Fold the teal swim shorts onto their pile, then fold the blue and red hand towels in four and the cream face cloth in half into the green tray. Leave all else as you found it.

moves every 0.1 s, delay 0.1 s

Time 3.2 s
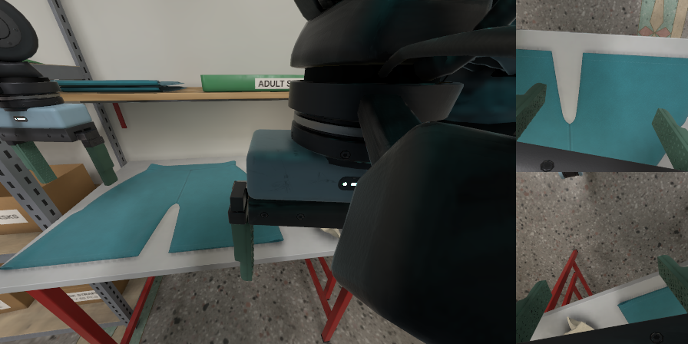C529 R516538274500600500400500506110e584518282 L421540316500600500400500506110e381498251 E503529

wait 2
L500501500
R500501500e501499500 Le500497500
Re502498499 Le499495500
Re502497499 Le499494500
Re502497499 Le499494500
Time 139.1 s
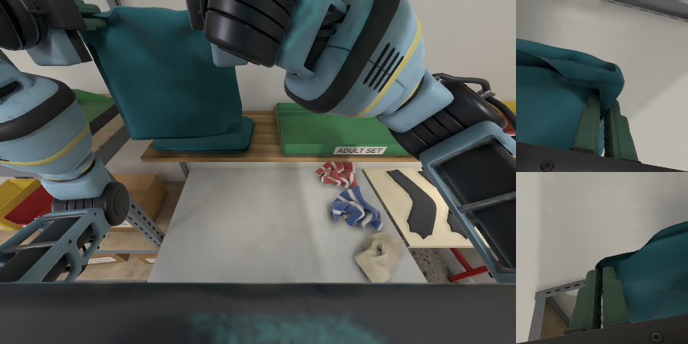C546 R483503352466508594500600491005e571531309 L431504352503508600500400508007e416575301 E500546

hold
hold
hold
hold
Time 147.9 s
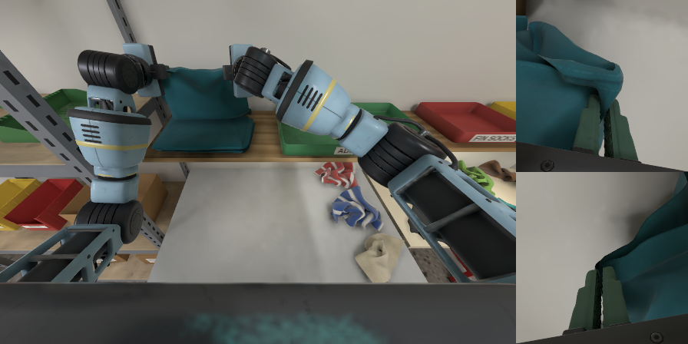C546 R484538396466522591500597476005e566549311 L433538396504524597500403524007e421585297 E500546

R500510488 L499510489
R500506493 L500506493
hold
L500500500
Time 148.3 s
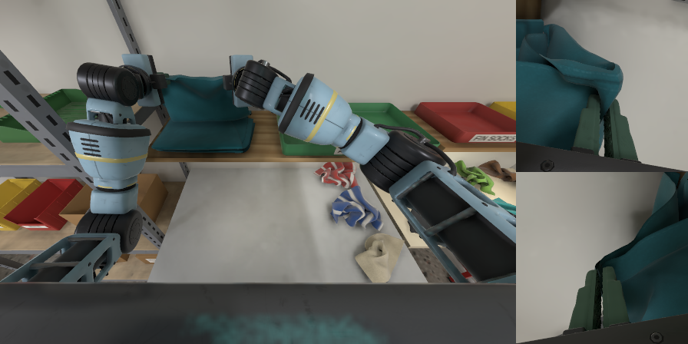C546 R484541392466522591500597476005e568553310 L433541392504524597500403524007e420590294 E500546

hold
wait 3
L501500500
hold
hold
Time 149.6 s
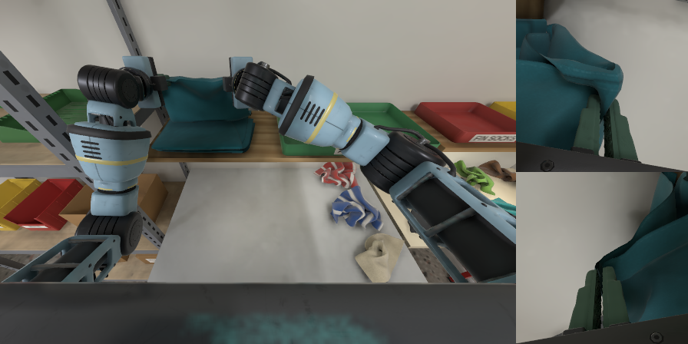C546 R484543390466523591500597476005e568553310 L433543390504524597500403524007e420591293 E500546

R500513484 L499513484
R500515483 L500515483
R500516482 L500516482
R500517481 L500517482e500517483
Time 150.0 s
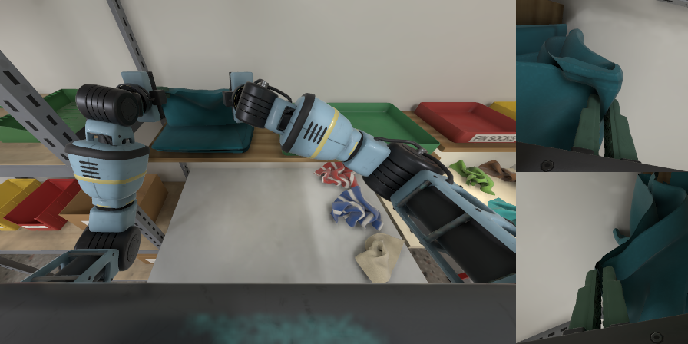C546 R484549383466523591500597476005e571558309 L433549383504524597500403524007e419598288 E500546

R500517481 L500517481e501518482
R500518481 L500518480
R500519481 L499519480
R500518481501500501500e506511496 L499519481501500500500
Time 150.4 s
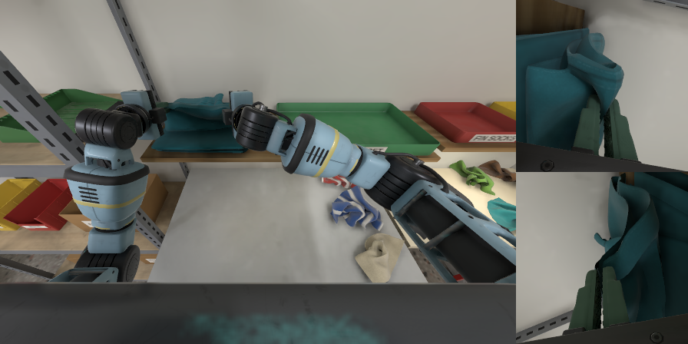C546 R484557375466523591500597476004e574564308 L433557375504524597500403524007e418605279 E500546

R499518481e505511496 L500519481
R500518481501500500500 L500518481501500500500
R500517481 L500516482
R500514482502500500500 L500514483502500500500
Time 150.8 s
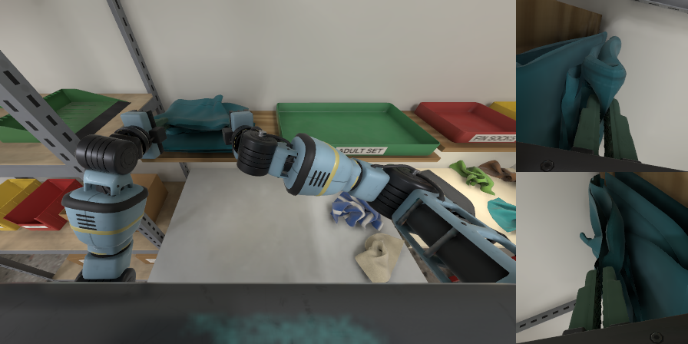C546 R484565366466521592500597477004e576570306 L433565366504523597500403523007e417613269 E500546

R499513483503500500500 L499513483
R500512485 L499513485502499500500
R500509487502500500500 L500510487
R500506492 L501506492501500500500
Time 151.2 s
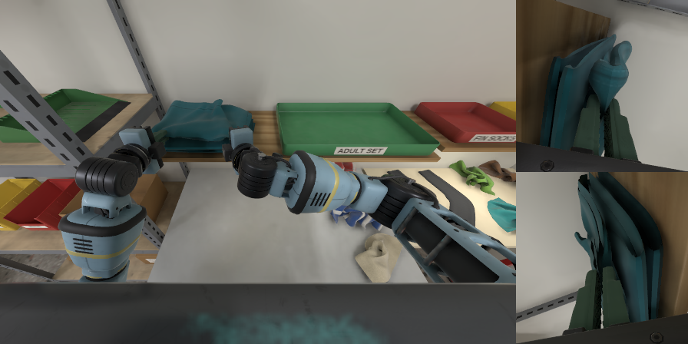C546 R484570359466518592500598480004e577575304 L433570360504520598500402520007e416618259 E500546

hold
hold
hold
hold
hold
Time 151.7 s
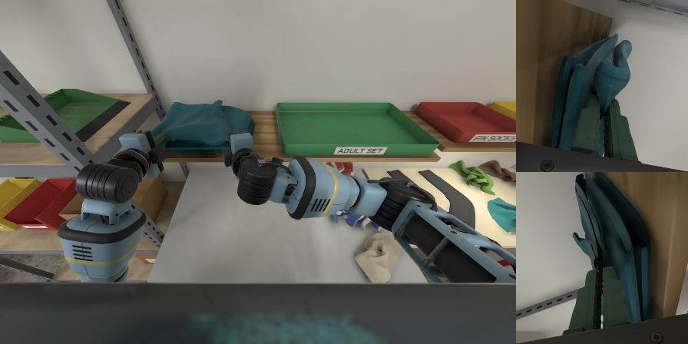C546 R484571358466518592500598481004e577577303 L433571358504519598500402519007e416619256 E500546

hold
R500500500500500500516 L500500500500500500513
hold
hold
hold
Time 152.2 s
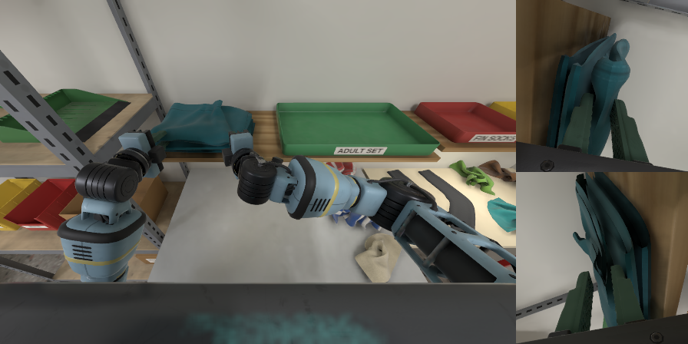C546 R484571358466518592500598481021e577577303 L433570358504518598500402518019e416619256 E500546

R500498500 L500501499499500500503
R500496500 L500499499e503500502
R500495497500500500503 L500498496
R501496492 L499498491
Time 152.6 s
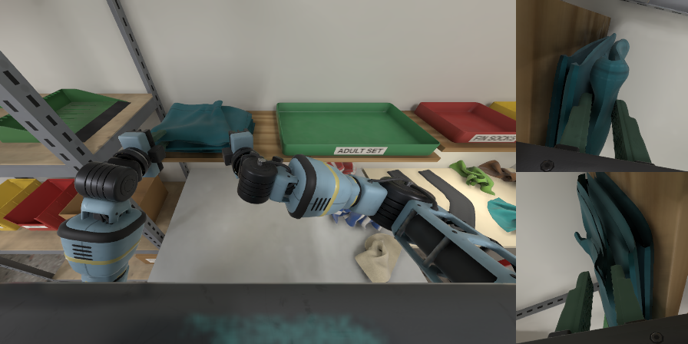C546 R484570358466518592500598481022e577577303 L433570358504519598500402519022e417619256 E500546

R502498488 L499498487
R503499485 L500498486
R504499486 L501498487499500500505
R505498488 L500499489498500500500
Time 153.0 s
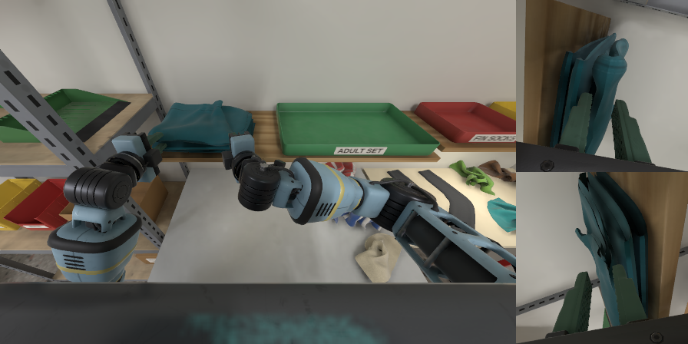C546 R485569352466518592500598481024e578577303 L433569353504519598500402519023e416619254 E500546

R506497489 L501499491497500500497
R507497489 L501499492497500500500
R507496491 L502499494497500500500
R508496492e506496500 L502499495497500500500
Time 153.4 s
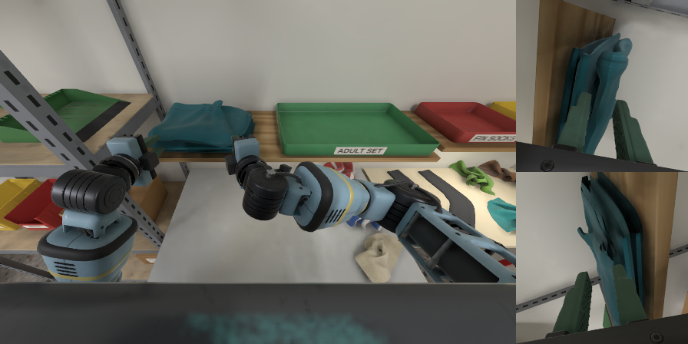C546 R487568348466518592500598481024e580578302 L433569349504523597500403523024e415619253 E500546

R508496493 L502499496497500500500
R508496494 L501500497497500500500
R505497496 L501500498
R502499498
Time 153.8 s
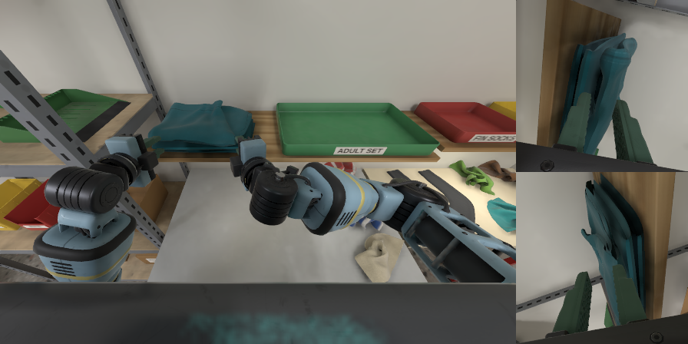C546 R491566345466518592500598481024e582577302 L434569347504527596500404527024e415619255 E500546

hold
R500500500
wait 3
B498497500
B495492500
B493486500
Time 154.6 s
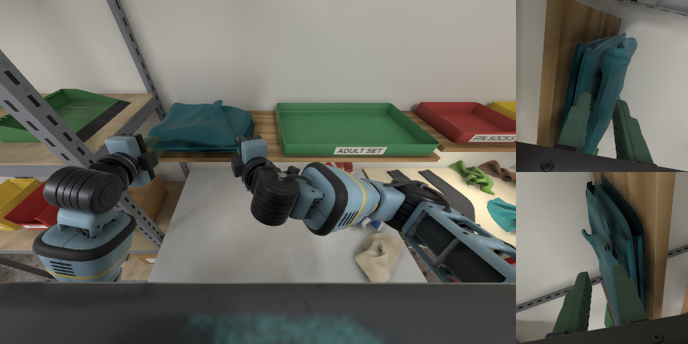C546 R491566344466518592500598481024e583577302 L434569347504527596500404527024e415618255 E500546

B490480500
B487475500
B484471499
B483468499
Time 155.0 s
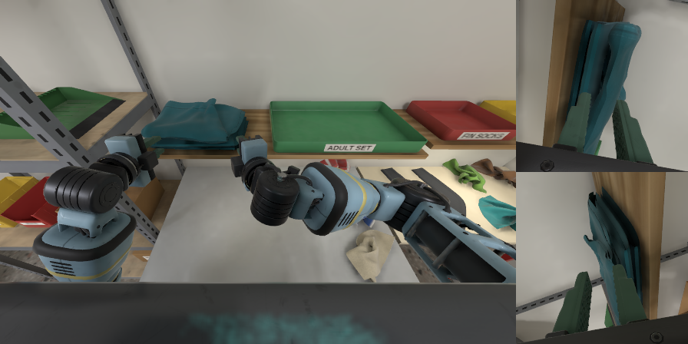C546 R491566344466518592500598481024e583577302 L434569347504527596500404527024e415618255 E500546

B482466500
B482465500
B481464499
B482465499
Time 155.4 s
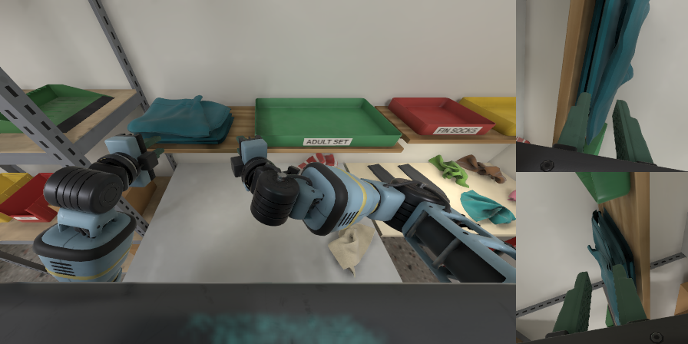C546 R491566344466518592500598481024e583577302 L434569347504527596500404527024e415618255 E500546

B483467500
B484470500
B485473500
B488477500
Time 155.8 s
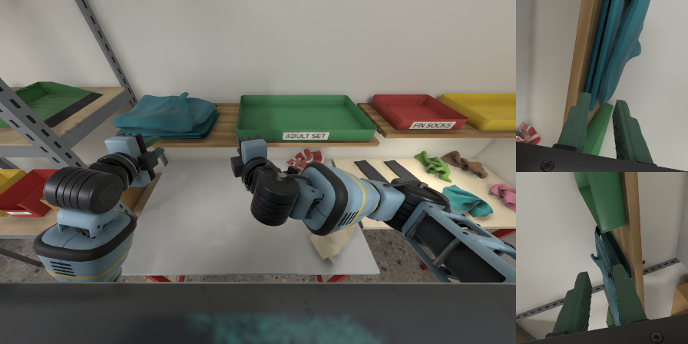C546 R491566344466518592500598481024e583577302 L434569347504527596500404527024e414618256 E500546

B491482500
B494488500
B496494500
hold
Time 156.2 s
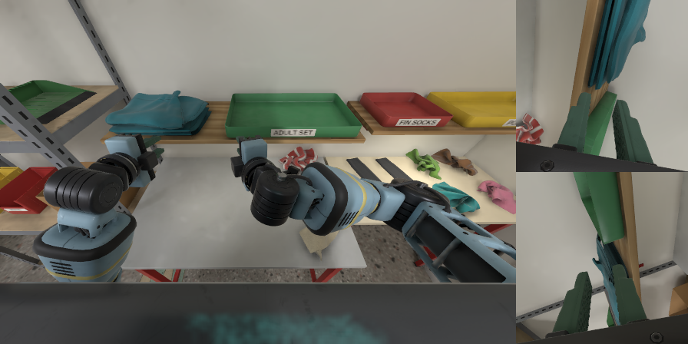C546 R491566344466518592500598481024e582577302 L434569347504527596500404527024e414618256 E500546

hold
hold
hold
R501500500
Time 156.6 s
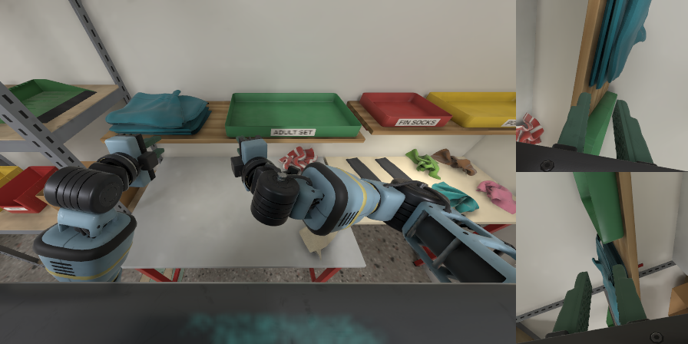C546 R491566344466518592500598481024e583577302 L434569347504527596500404527024e415618256 E500546

hold
hold
hold
hold
Le483494499
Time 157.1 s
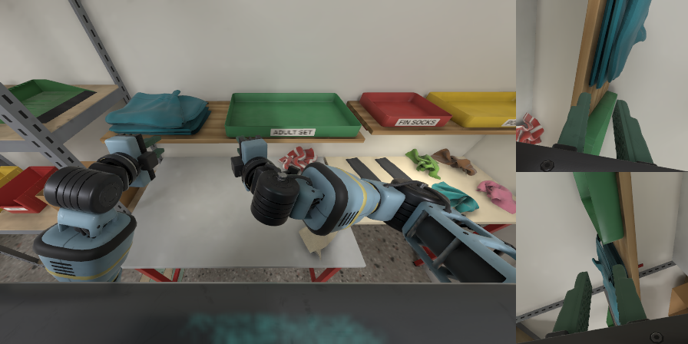C546 R491566344466518592500598481024e583577302 L434569347504527596500404527024e415618256 E500546

Le466487498
Le460483498
Le461480499
L500500500e462478499
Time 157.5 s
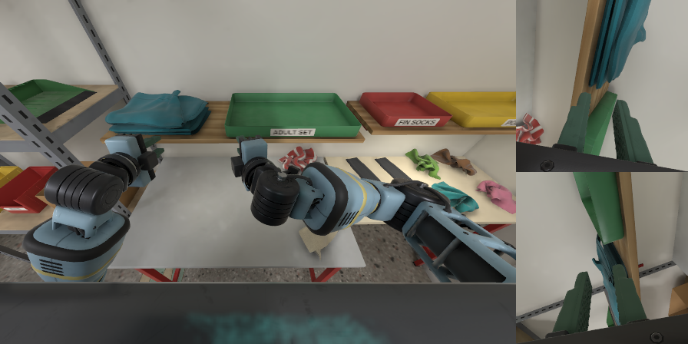C546 R491566344466518592500598481024e583577302 L434569347504527596500404527024e403614255 E500546

L500499500e464476500
Le466473500
Le468472500
Le471471501
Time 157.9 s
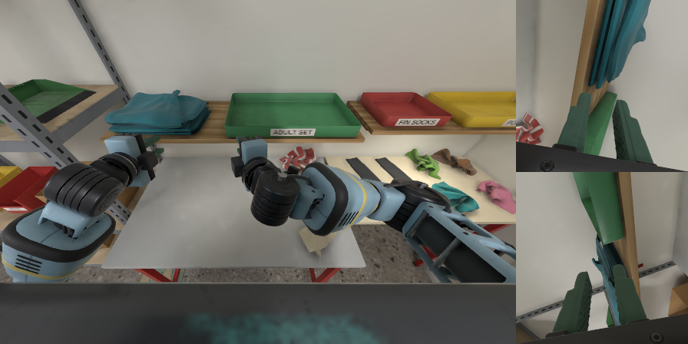C546 R491566344466518592500598481024e583577302 L434569347504527596500404528024e388604255 E500546

Le474471501
L500499500e476470502
Le478469502
L500501500500500500500e484475501
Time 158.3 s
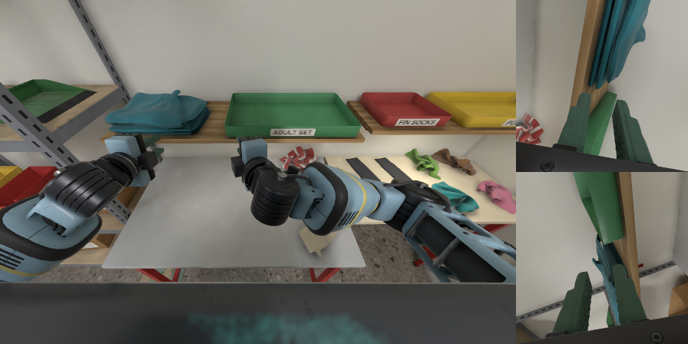C546 R491566344466518592500598481024e583577302 L434569347504527596500404527024e376591255 E500546

Le492487500
L500500500
hold
hold
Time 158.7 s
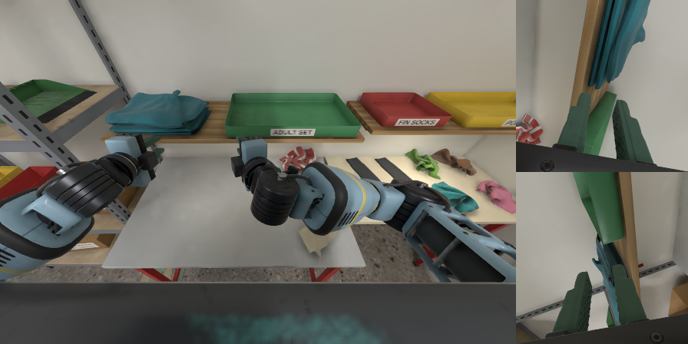C546 R491566345466518592500598481024e583577302 L434569347504527596500404527024e372584256 E500546

hold
R500503500e499507500 L500503500
R500512501499500500500e496525498 L500512501499500500500e499508502
R500522502498500500500e492544498 L500522502498500500500e498517504
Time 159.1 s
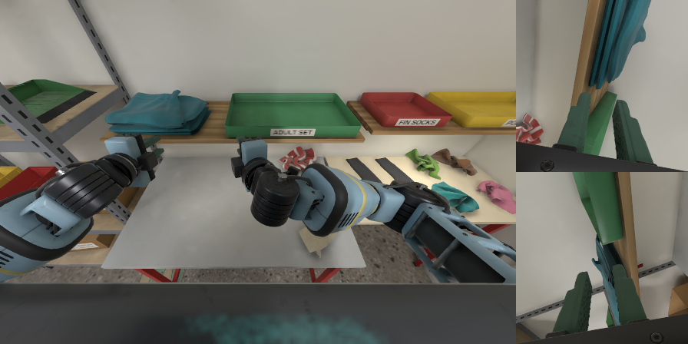C546 R491567344466518592500598481024e583577301 L434570347504528596500404528024e372584255 E500546

R500525501498500500500e489553499 L500527502498500500500e498524505
R500527500e488555497 L500543503496500500500e499530502
R500522499e489548498 L500552503494500500500e500530500
R500520500e489542499 L500554502493500500500e500530499
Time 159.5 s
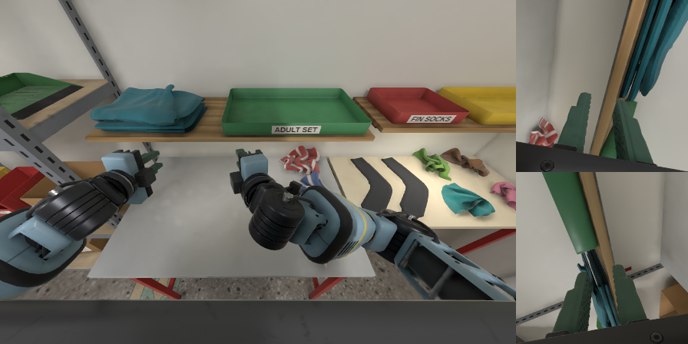C546 R491570334466521592500597478024e579589290 L434577338504534594500406534024e372584246 E500546

R500516500e489537501 L500546501494500500500e500528500
R500517500501500500500e489536500 L500544500495500500500e500527500
R500516499e489535499 L500542500495500500500e500526500
R500516499501500501500e489535498 L500541499495500500500e500526499
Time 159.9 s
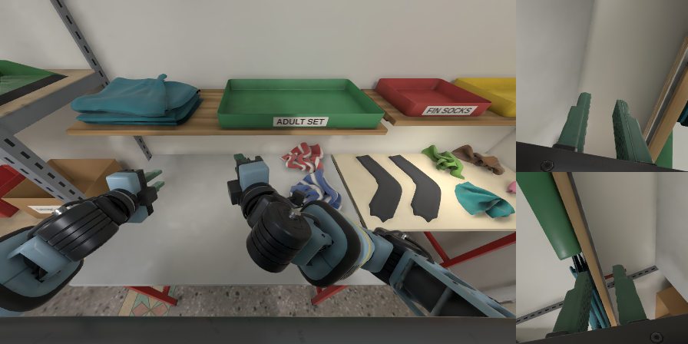C546 R491567327466520592500598479024e575595282 L434587331504542591500409542024e372586238 E500546

R500514499502500501500e488534496 L500537498496500500500e500525499
R500512500e486533496 L500530498497500500500e499523501
R500506500e484526497 L500518499498500500500e499517503
R500501500501501500500e489514496
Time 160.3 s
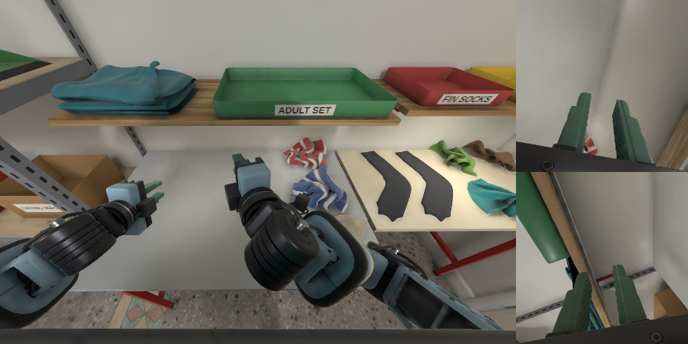C546 R491562322466519592500598480024e569600276 L434591325504547588500412547024e371586234 E500546

hold
R500501500500500500500
hold
R500501500
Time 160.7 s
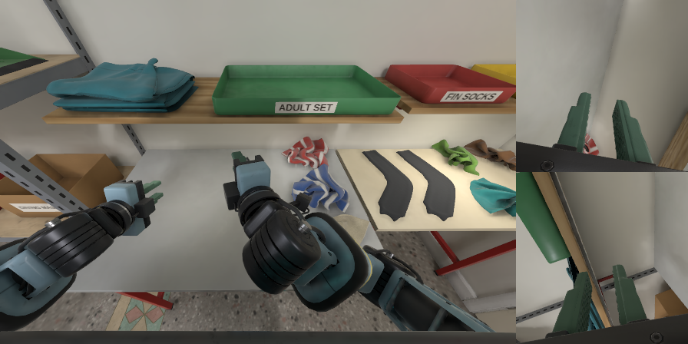C546 R491561321466518592500598481024e567602275 L434590325504547588500412547024e371587234 E500546

R503502500500499498503
R509505501499498494500
R515507502499497491503
R518509502498497489500
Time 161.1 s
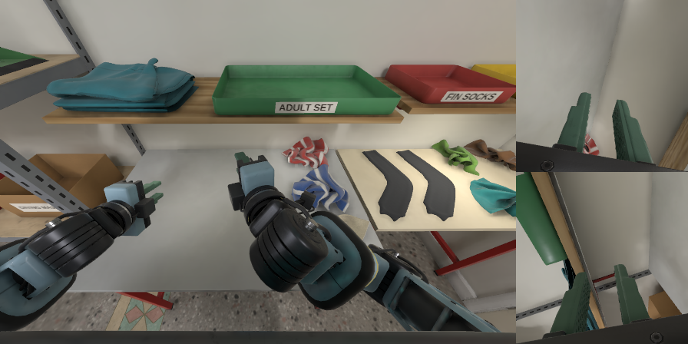C546 R494562321465520592506598480029e569602275 L434591325504547588500412547024e371587234 E500546

R519510502498496488503
R519509502498496487500
R521510502498496487503
R522511502498495486500
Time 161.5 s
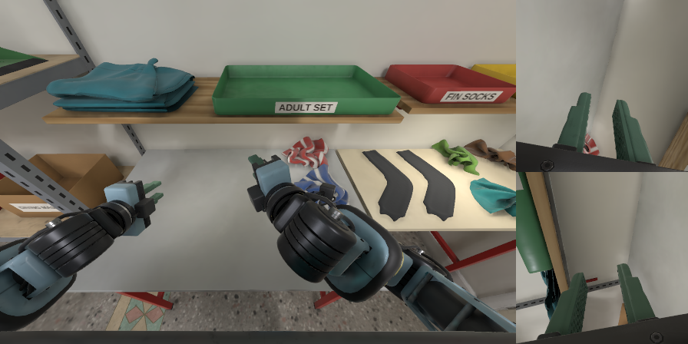C546 R502566322465529589525594479035e579599276 L434591325504547588500412547024e371587234 E500546

R524511502498495485504
R525511503498495485500
R525512503498495484504
R525512503497495484500
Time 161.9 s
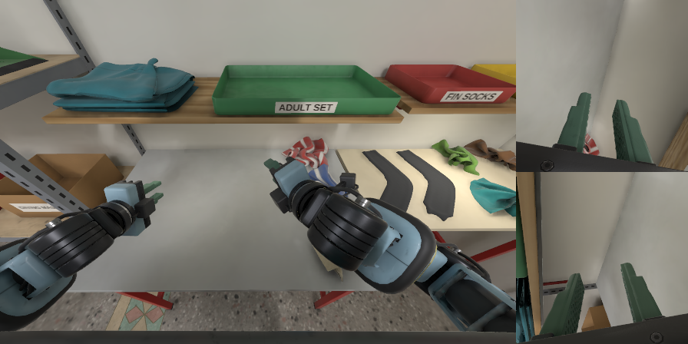C546 R513571323466539585547586479043e592594276 L434591325504547588500412547024e371587234 E500546

R525512502497495484504
R526512502498494484500
R527512503498494483504
R526512503497495483500
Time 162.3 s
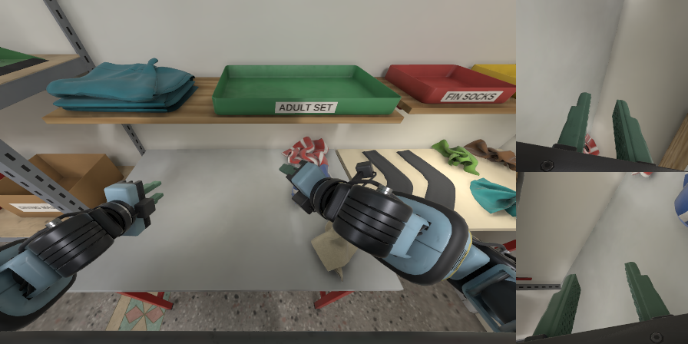C546 R524576324470550581568571482051e605587275 L434591325504547588500412547024e371587234 E500546

R526513503497495483503
R526513503498495483500
R526512502498495484504
R525512502497495484500
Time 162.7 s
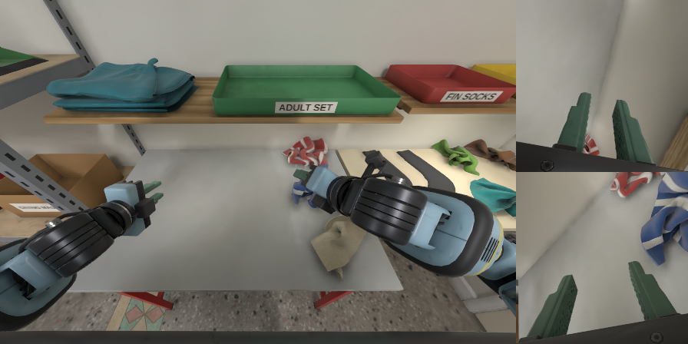C546 R535581325478559578585550485058e615580272 L434591325504547588500412547024e371587234 E500546

R524511502497495485503
R524511502498495485500
R523511502498495486504
R522510503498495486500
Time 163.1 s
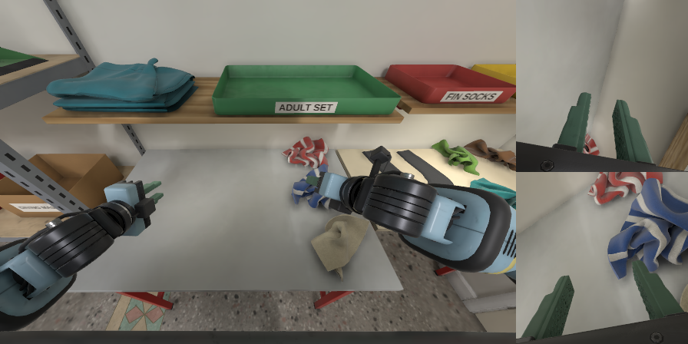C546 R546586326487566574595529491065e623575268 L434591325504547588500412547024e371587234 E500546

R520509502498496487500
R519509502498496488500
R519508502499496488505
R517508501499497489500
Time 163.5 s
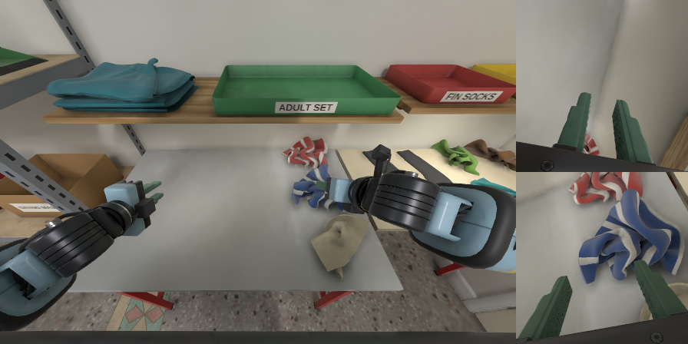C546 R555590327495570572599510497070e627571265 L434591325504547588500412547024e371587234 E500546

R513506501499498492500
hold
hold
R500500500
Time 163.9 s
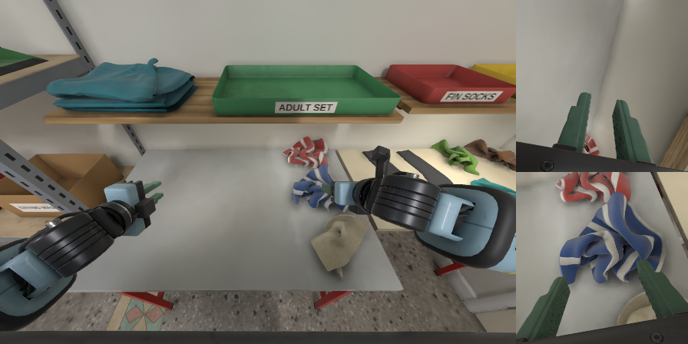C546 R559592328500571571600500500071e629569263 L434591325504547588500412547024e371587234 E500546

hold
R501501500499501501503
R502503500497505503500
R504504501495508504493
R504505502494509505500
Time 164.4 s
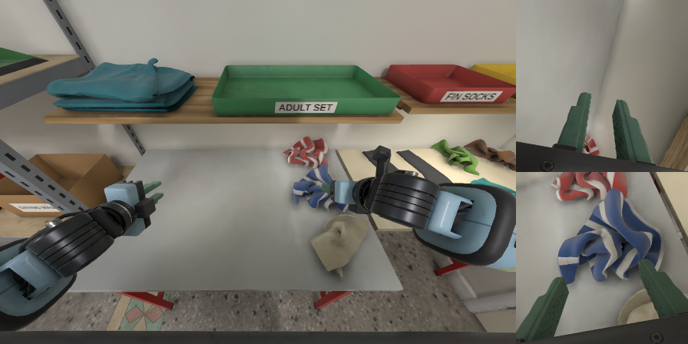C546 R560593328501573569600503495074e629569263 L434591325504547588500412547024e371587234 E500546

R504506502494509506492
R504506501494509506500
R505506501493510507500
R506507502493511507500
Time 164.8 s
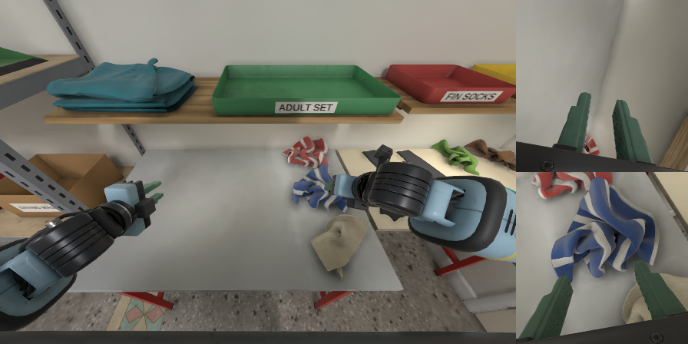C546 R562595328504579561597511480064e628570265 L434591325504547588500412548024e371587234 E500546

R506507502493512507496
R506507502492512507500
R506507501492512508497
R506508502492513508500
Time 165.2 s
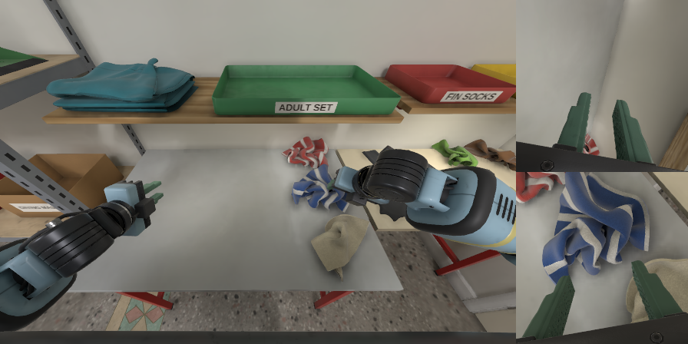C546 R564598329504586551591518462057e627571265 L434591325504547588500412548024e371587234 E500546

R506508502492513508500
R506508502492513508500
R506508502492513508495
R506508502491513508500
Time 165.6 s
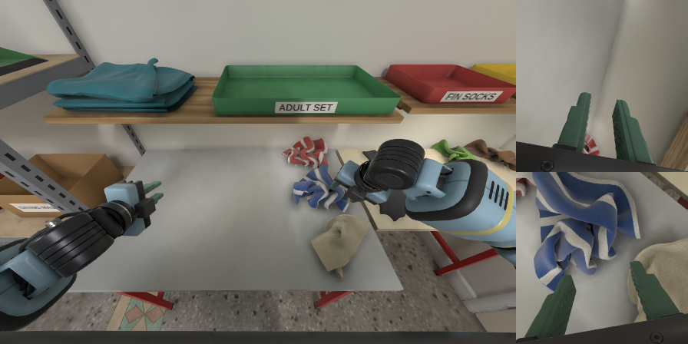C546 R567601330502592539578523442053e626573266 L434591325504547588500412548024e371587234 E500546

R507508502491514509497
R507508502492514509500
R507508502492513508497
R506508502491513508500
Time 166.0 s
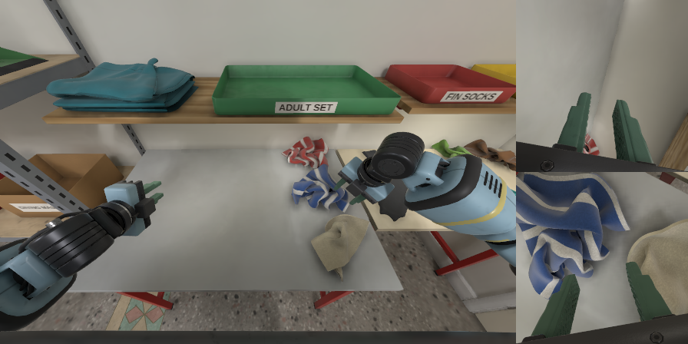C546 R570605331496596527561524425046e625574265 L434591325504547588500412548024e371587234 E500546

R506508502491513508500
R506508502492513508500
R506508502492513508495
R506508502492512508500
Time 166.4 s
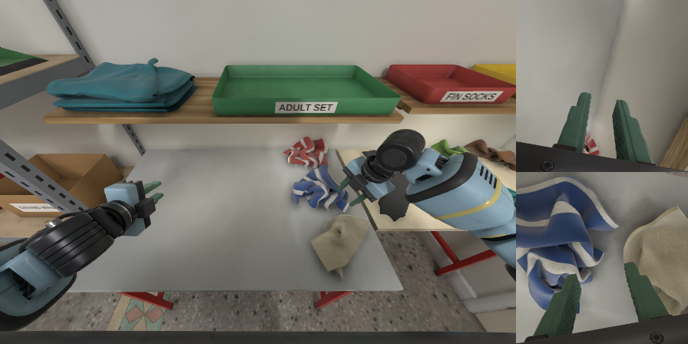C546 R573608332488598516542519411042e624576265 L434591325504547588500412548024e371587234 E500546

R506507502493512507500
R505507501493512507500
R505507501493511507496
R505507501493511507500
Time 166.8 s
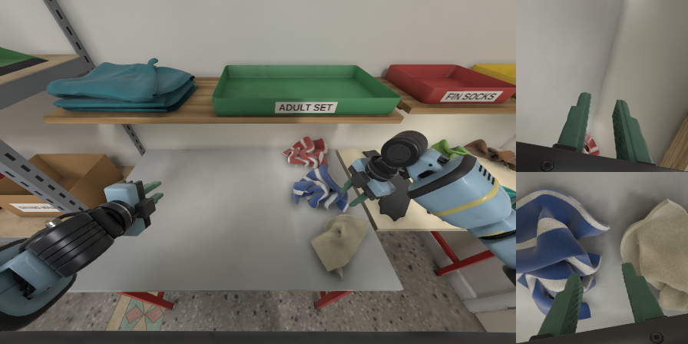C546 R575612333479597508523513404037e624578264 L434591325504547588500412548024e371587234 E500546

R505506502494510506500
R505506502494510506500
R505505501494509506497
R504505501495508505507
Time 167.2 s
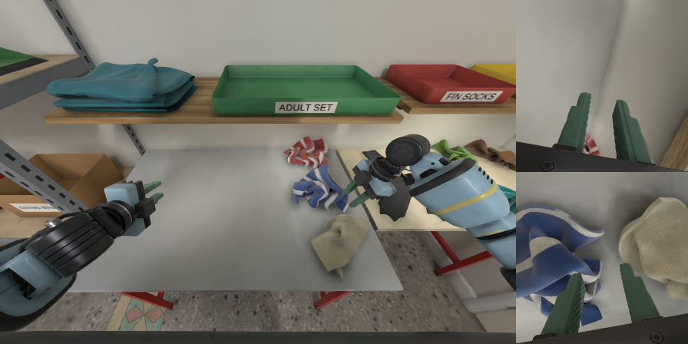C546 R577614333470595502507505400034e624579264 L434591325504547588500412548024e371587234 E500546

R503504501496506504500
hold
hold
R500500500500501500500
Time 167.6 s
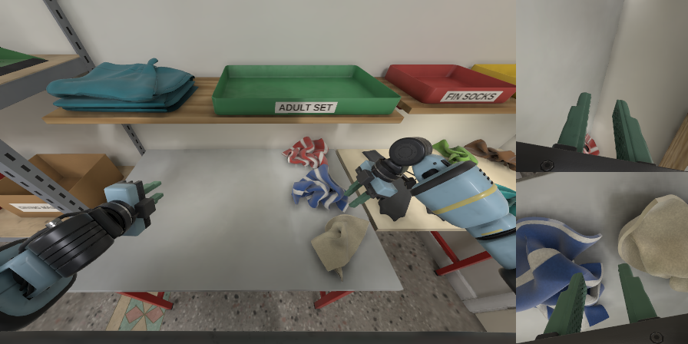C546 R578615334466594500500500400034e623580263 L434591325504547588500412548024e371587234 E500546

hold
hold
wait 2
R501502500502497498500
R501504500504493495500
